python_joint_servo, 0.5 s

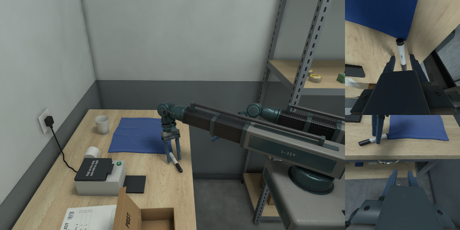R joints -58 78 84 23 -50 -34, 371 473 70, 8 70 -71, 99 -12 0, 29. L joints 60 107 107 -15 -109 -40, 265 669 20, -37 -16 -91, 40 -92 0, 41. Torso joints 650. Camera -551 663 766, 85 1 -53, 2 -100 0
right.servo_j([-1.007, 0.078, 0.084, 0.405, -0.877, -0.596])
right.gripper.move(0.029)
left.servo_j([1.056, 0.107, 0.107, -0.264, -1.895, -0.692])
left.gripper.move(0.041)
torso.move(0.650)

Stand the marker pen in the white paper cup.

right.servo_j([-1.007, 0.078, 0.084, 0.405, -0.879, -0.595])
left.servo_j([1.056, 0.107, 0.107, -0.264, -1.898, -0.693])
left.gripper.move(0.001)
torso.move(0.644)
